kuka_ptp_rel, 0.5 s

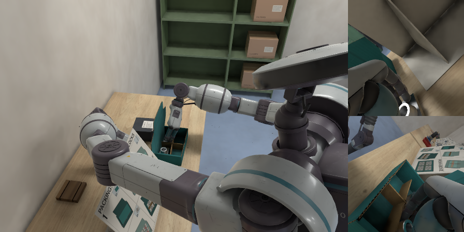R joints 57 43 -36 85 93 -85 -103, 698 -259 50, 27 17 -95, -49 87 2, 24, tips 21 34 153, 30 77 154, 6 79 155. L joints 97 7 -101 40 127 -88 -134, 785 -31 40, 7 -18 -98, 93 38 -1, 36, tips 21 -29 153, 30 -86 154, 6 -85 154. Torso joints 501. Base. Camera 8 563 1018, 49 -62 -61, -79 -62 -1

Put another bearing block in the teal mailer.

R: PTP_REL {A1 -0.35, A2 -0.14, A3 -0.06, A4 -0.40, A5 -0.18, A6 0.29, A7 -0.55}
R: GRIP(9.4)
L: PTP_REL {A1 -0.01, A2 -0.03, A3 0.00, A4 -0.05, A5 0.00, A6 -0.01, A7 -0.01}
L: GRIP(26.9)
L: SET_thumb({thumb_x 0.1, thumb_y -3.0, thumb_z -0.2})
L: SET_index({index_x 0.0, index_y 4.9, index_z 0.0})
L: SET_middle({middle_x 0.0, middle_y 2.1, middle_z 0.1})
